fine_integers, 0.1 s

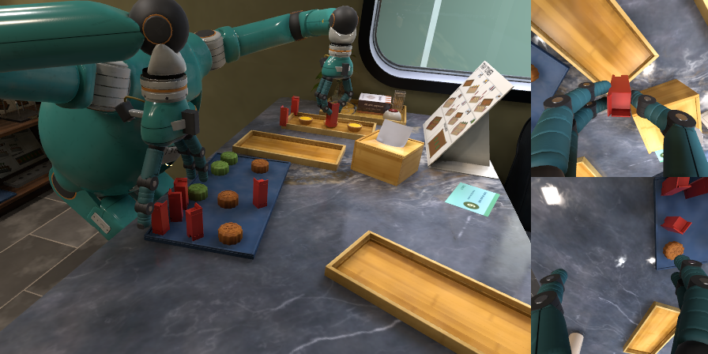R 382 -419 187, 0 0 -100, 0 100 0, 126, tips 0 -75 146, 12 74 147, -12 74 147. L 513 220 163, 0 0 -100, 74 67 0, 19, tips 0 19 145, 12 -18 146, -12 -18 147. Base. Camera 667 -840 472, -28 84 -46, 94 33 4
38214,-41917,18724,4,31402,7,12610,0,-7490,14558,1152,7364,14674,-1152,7364,14674,51298,22046,16301,12799,28667,-15,1937,0,1854,14485,1151,-1819,14618,-1151,-1765,14666,0,0,0

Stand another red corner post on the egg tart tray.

38218,-41909,18710,0,31409,-1,12610,0,-7487,14559,1152,7360,14675,-1151,7360,14675,53051,24808,16312,10390,29625,-19,466,0,412,13896,1152,-600,14223,-1151,-577,14202,-11,-9,0
